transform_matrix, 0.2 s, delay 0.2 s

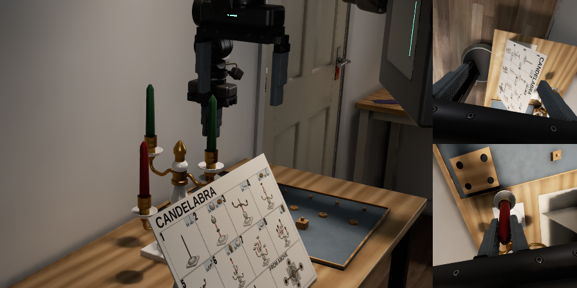R 496 -275 1072, 0 0 -100, -89 45 0, 17. L 420 294 1308, 0 0 -100, 87 -50 -1, 110. Camera 399 1166 1507, 5 -95 -31, -100 -7 3
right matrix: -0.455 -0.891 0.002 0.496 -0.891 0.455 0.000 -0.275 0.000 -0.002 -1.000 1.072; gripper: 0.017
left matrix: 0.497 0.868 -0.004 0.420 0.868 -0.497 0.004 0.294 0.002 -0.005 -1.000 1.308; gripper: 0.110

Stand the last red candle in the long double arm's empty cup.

right matrix: -0.455 -0.891 0.000 0.496 -0.891 0.455 0.000 -0.274 0.000 0.000 -1.000 1.073; gripper: 0.042
left matrix: 0.497 0.868 -0.003 0.419 0.868 -0.497 0.004 0.294 0.002 -0.005 -1.000 1.308
